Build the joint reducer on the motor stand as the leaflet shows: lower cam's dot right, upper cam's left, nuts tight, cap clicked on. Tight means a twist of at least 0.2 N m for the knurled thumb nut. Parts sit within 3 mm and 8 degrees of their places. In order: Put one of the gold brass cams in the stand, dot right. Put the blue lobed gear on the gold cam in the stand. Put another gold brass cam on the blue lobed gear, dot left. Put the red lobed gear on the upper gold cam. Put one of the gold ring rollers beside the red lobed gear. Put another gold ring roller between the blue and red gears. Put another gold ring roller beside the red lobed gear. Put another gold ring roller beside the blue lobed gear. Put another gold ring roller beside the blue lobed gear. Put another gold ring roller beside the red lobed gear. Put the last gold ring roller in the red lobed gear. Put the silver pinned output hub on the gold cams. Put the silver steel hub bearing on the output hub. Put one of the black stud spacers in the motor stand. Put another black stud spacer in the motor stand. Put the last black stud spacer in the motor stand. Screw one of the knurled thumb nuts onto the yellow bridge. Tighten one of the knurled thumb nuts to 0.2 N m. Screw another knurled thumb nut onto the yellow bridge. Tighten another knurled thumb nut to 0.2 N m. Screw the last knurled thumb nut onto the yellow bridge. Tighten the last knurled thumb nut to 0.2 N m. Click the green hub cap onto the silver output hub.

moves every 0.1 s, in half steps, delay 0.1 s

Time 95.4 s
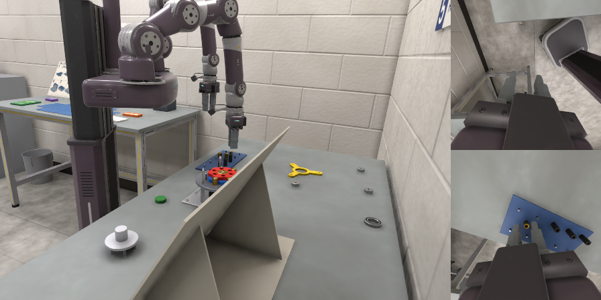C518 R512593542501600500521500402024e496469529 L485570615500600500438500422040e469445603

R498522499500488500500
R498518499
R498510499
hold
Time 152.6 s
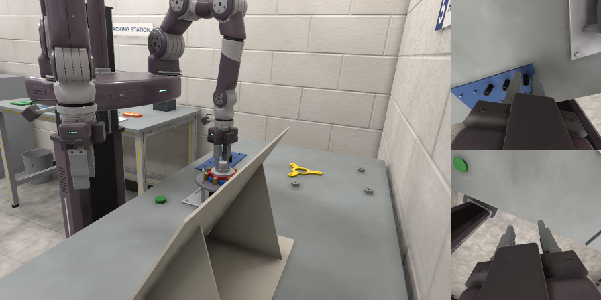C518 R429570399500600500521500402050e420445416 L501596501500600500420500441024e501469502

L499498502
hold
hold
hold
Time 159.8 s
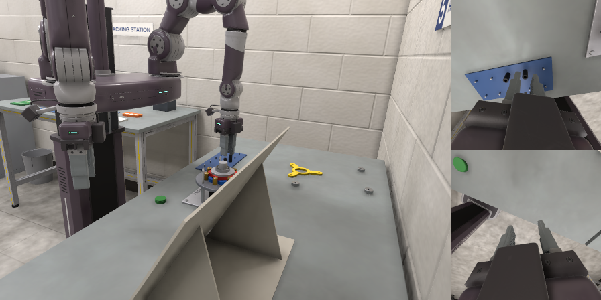C518 R429570399500600500521500402050e420445415 L506590512500600500427500432024e501463515

hold
hold
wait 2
L499512502
L500524504
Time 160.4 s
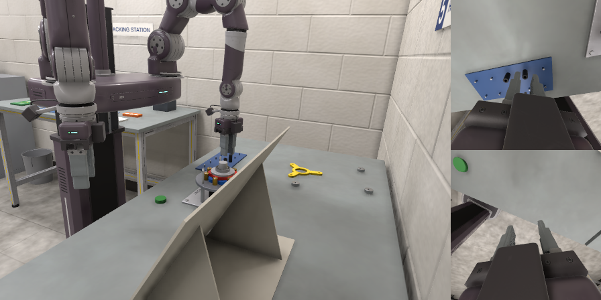C518 R429570399500600500521500402050e420445415 L506590511500600500427500432024e502464514

L500528504
L499524502
L497514501
hold
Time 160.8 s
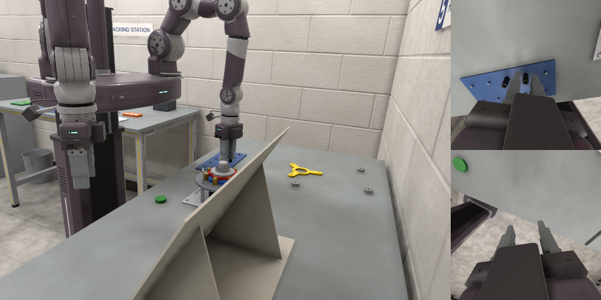C518 R429570399500600500521500402050e420445415 L507595512500600500427500432024e504469514

hold
L499498502500502500476
hold
hold
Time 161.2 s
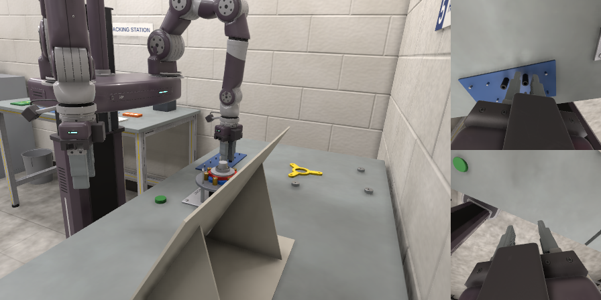C518 R429570399500600500521500402050e420445415 L507596512500600500427500432016e504469514

hold
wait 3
Re499500502 Le517500493
hold
hold
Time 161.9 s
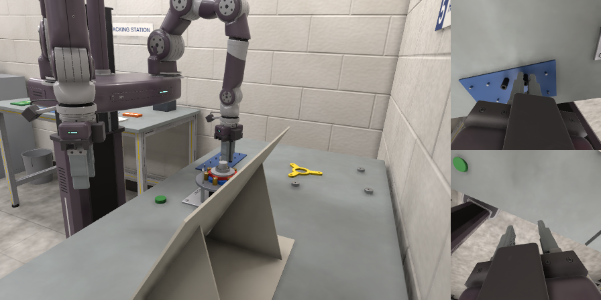C518 R429570399500600500521500402050e420445416 L506596512500600500426500432013e505469513

hold
L497484501
L499466497
L497452480
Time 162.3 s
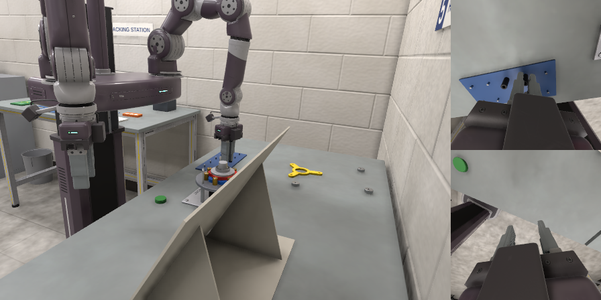C518 R429570399500600500521500402050e420445416 L506594512500600500426500432013e504465513

L493446461
L493446444
L492450437500502500500
L491450430
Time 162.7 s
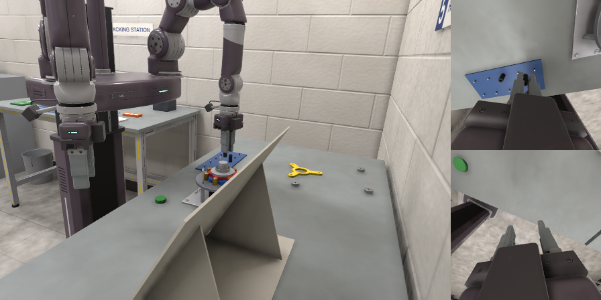C518 R429570399500600500521500402050e420445416 L505582502500600500426500432013e496455507

L490444411499504502500
L487442399
L486448396499502502500
L488460401499502502500
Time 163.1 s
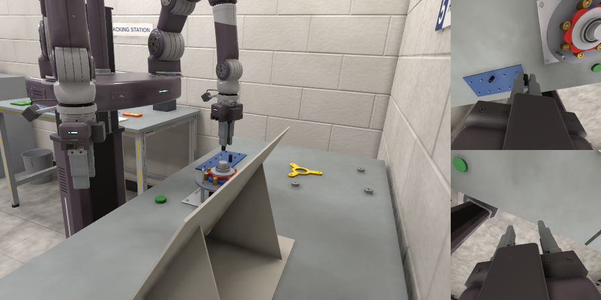C518 R429570399500600500521500402050e420445416 L503572485500600500425500434013e487448501

L492480419497504501500
L494496443
L496508469
L497512487
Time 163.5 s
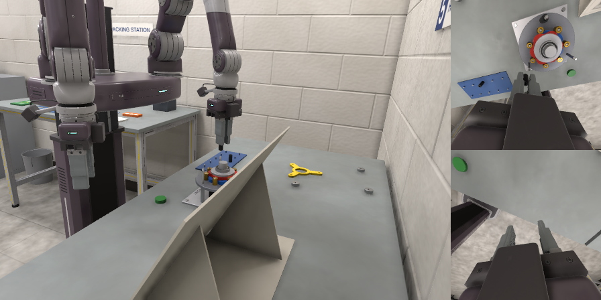C518 R429570399500600500521500402050e420445416 L501567466500600500424500435013e482449493

L499508497
hold
hold
hold
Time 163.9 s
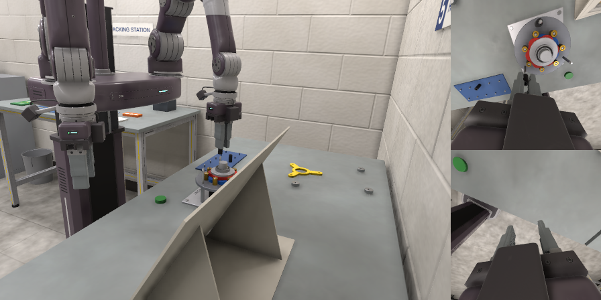C518 R429570399500600500521500402050e420445416 L501569465500600499424499435013e482450492

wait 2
L499502502
L501506503501500498500
L501510503
L499516502
L499522502
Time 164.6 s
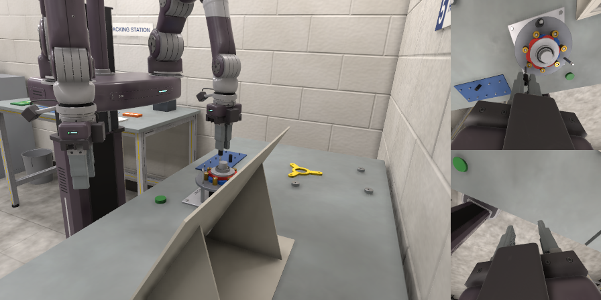C518 R429570399500600500521500402050e420445416 L501571465500600500424500435013e483452491

L499524502
L498526504
L499526502
L499526502
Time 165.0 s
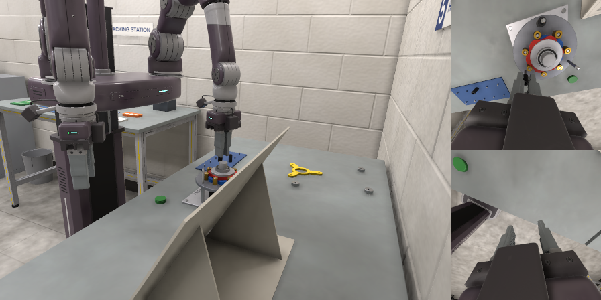C518 R429570399500600500521500402050e420445416 L501576465500600500424500435013e484456489

L499524502
L499518502
L499508502
L499502502
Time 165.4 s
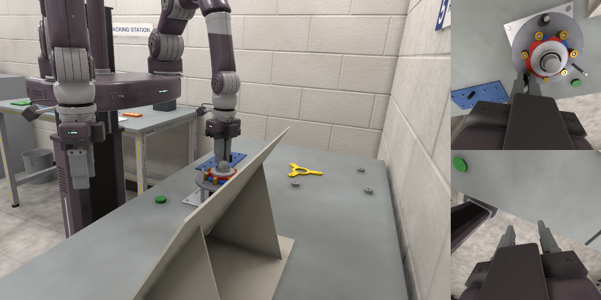C518 R429570399500600500521500402050e420445416 L501581465500600500424500435013e485459487

hold
hold
L499500502500500500510
L499500502500500500506
hold
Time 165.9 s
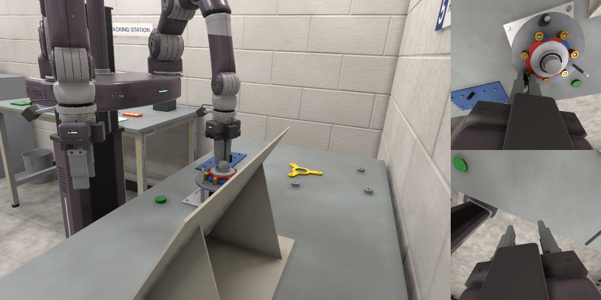C518 R429570399500600500521500402050e420445416 L501582465500600500424500435023e485460487

hold
L500498504
hold
hold
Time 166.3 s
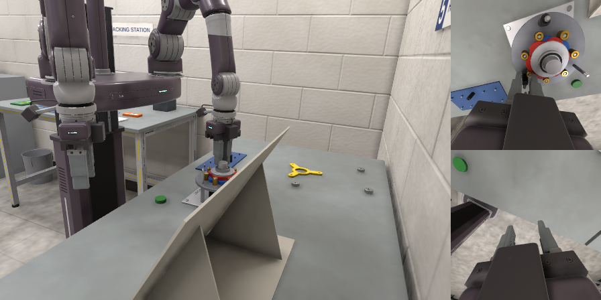C518 R429570399500600500521500402050e420445416 L501582465500600500424500435019e486460487

L499498502
hold
L499496502
L499484502
L500468504
L502444514
